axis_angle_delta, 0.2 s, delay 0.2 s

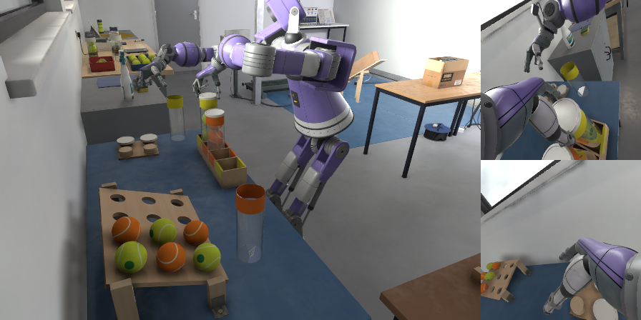R 610 -250 291, 2 84 -54, 100 -2 0, 92, tips 15 -8 124, 23 97 127, 7 101 126, -10 40 66. L 403 -108 266, 0 0 -100, -69 72 0, 74, tips 15 -3 125, 24 -92 126, 6 -92 125, -10 -43 56. Base. Camera 815 1191 668, -35 -81 -46, -92 39 0

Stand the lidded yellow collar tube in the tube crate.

right rotation: -0.30 0.40 -0.87 0.1; gripper: 9.3; thumb: 0.0 0.0 0.0; index: 0.1 0.5 -0.1; middle: 0.0 0.0 0.0; ring: 0.0 0.0 0.0
left position: 0.0 0.0 -4.1; rotation: -0.62 -0.77 0.10 0.1; gripper: 5.9; thumb: 0.2 -3.4 -0.4; index: -0.1 1.8 0.0; middle: 0.0 1.8 -0.2; ring: 0.0 0.0 0.0
base: 0.0 0.0 0.0
